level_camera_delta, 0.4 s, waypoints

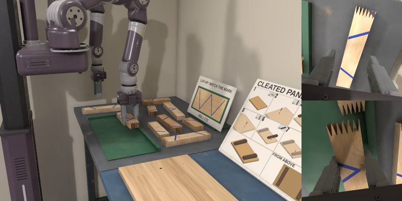R -90 414 1126, 0 100 0, 93 0 37, 42. L -277 375 1408, 0 100 0, -37 0 93, 58. Base. Camera 477, 0 28 96, 100 0 0

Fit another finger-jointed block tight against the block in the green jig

R501540500501500500490 L500500500 B500500500
